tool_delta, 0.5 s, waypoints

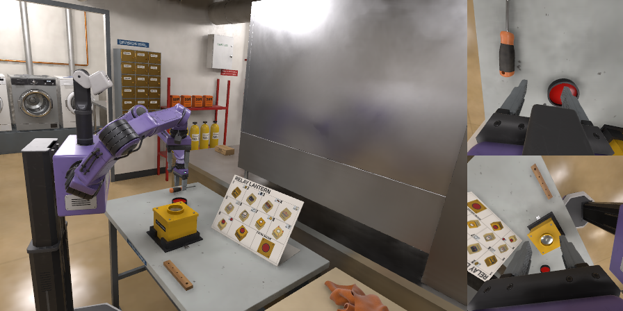R -197 406 1191, 0 100 1, -95 0 -31, 56. L -271 729 1748, 0 100 1, 68 1 -74, 70. Base. Camera 809, 2 28 96, 100 -8 0

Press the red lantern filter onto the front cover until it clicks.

R636507519500501500500 L455561535498500499500 B500500500
